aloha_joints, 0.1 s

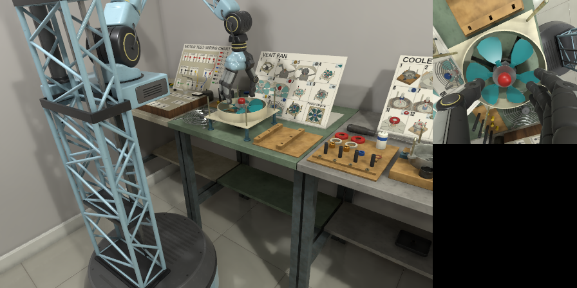R joints -22 46 -66 133 64 47 119, 453 -243 951, 0 1 -100, -87 49 1, 86, tips 0 -54 181, 30 66 183, 0 55 183, -30 66 182. Torso joints 555. Camera -541 -923 1322, 68 58 -45, 61 -79 -8
[-0.387, 0.795, -1.152, 2.319, 1.115, 0.818, 2.083, 0.56, 0.000, -0.054, 0.181, 0.030, 0.066, 0.183, 0.000, 0.055, 0.183, -0.030, 0.066, 0.182, 0.555]

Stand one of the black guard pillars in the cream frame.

[-0.387, 0.795, -1.152, 2.319, 1.115, 0.817, 2.083, 1.00, 0.000, -0.091, 0.177, 0.030, 0.115, 0.164, 0.000, 0.090, 0.178, -0.030, 0.115, 0.165, 0.555]
